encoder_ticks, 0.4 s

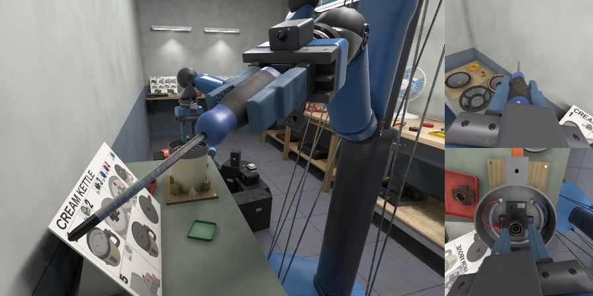R joints -10 14 95 0 -108 79, 510 -137 227, 1 0 -100, -93 -37 -1, 34. L joints 42 -4 134 0 -58 0, 444 542 470, 71 64 -31, 67 -74 0, 33. Torso joints 842. Base. Camera 480 739 507, -10 -93 -35, -99 11 1
1930,2205,3129,2047,816,2942,34,2524,1999,3578,2047,1388,2052,33,842,0,0,2048

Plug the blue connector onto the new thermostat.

1927,2192,3144,2048,813,2758,34,2524,1999,3579,2047,1389,2052,0,842,0,0,2048
